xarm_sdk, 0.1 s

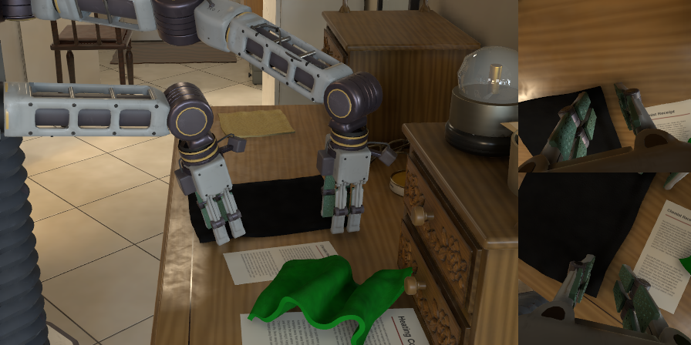R 608 266 36, 4 29 -95, 90 -43 -9, 44. L 735 438 29, -9 6 -99, 82 -57 -10, 44. Camera 1388 -531 627, -60 69 -41, 75 66 0
right.set_servo_cartesian([608.1, 265.5, 35.7, -174.5, -16.4, 62.9])
right.set_gripper_position(331)
left.set_servo_cartesian([735.0, 438.0, 28.9, -174.0, 0.2, 55.1])
left.set_gripper_position(331)

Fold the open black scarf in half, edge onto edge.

right.set_servo_cartesian([608.6, 265.1, 35.7, -174.5, -16.4, 62.9])
left.set_servo_cartesian([734.2, 437.0, 29.5, -174.0, 0.3, 55.1])
